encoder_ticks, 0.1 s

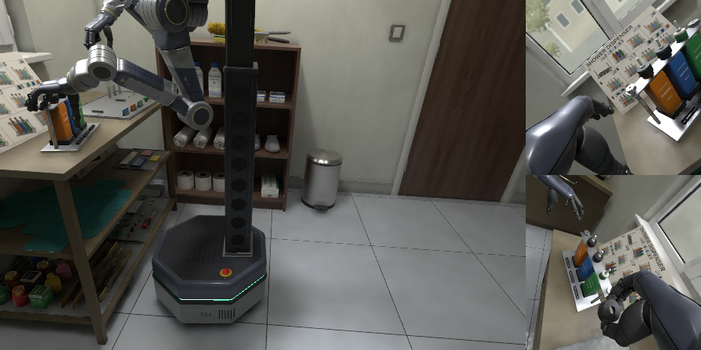R joints 54 63 -57 117 76 -93 0, 418 -151 1038, 0 0 -100, 65 76 0, 28, tips 16 26 124, 24 70 125, 5 69 125, -10 43 56, -22 41 51. L joints 45 -11 -9 130 38 -77 -42, 397 260 913, 34 -7 -94, -92 19 -34, 96, tips 15 12 123, 21 -101 126, 4 -106 125, -13 -107 121, -28 -105 102. Torso joints 576. Base. Camera -147 1175 1199, -5 -89 -45, -100 3 5
2662,2762,1403,3375,2913,993,2042,28,16,26,124,24,70,125,5,69,125,-10,43,56,-22,41,51,2561,1920,1943,3528,2481,1172,1568,96,15,12,123,21,-101,126,4,-106,125,-13,-107,121,-28,-105,102,576,0,0,2048

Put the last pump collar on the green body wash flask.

2648,2772,1410,3365,2923,991,2040,13,17,41,120,23,60,123,6,62,123,-10,43,56,-21,41,52,2561,1921,1943,3528,2481,1172,1568,92,15,2,125,21,-99,126,4,-101,125,-13,-101,121,-28,-102,104,576,0,0,2048
